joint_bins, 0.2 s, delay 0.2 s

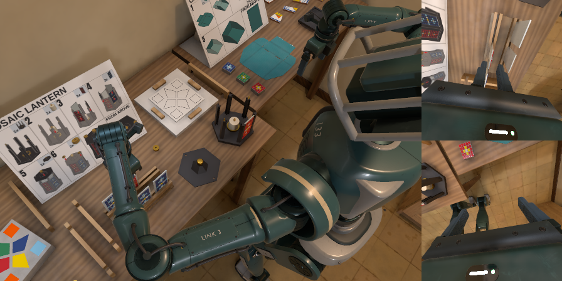R joints 100 74 -89 128 -81 97 -126, 343 -293 233, 0 0 -100, 0 -100 0, 110. L joints 82 73 -81 96 88 -92 -62, 443 417 168, 0 -1 -100, -100 -9 0, 23. Torso joints 386. Base. Camera 18 544 1039, 34 -38 -86, -67 -74 6

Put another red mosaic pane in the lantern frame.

128 128 128 128 128 128 128 255 126 128 128 128 127 131 128 53 128 128 128 128
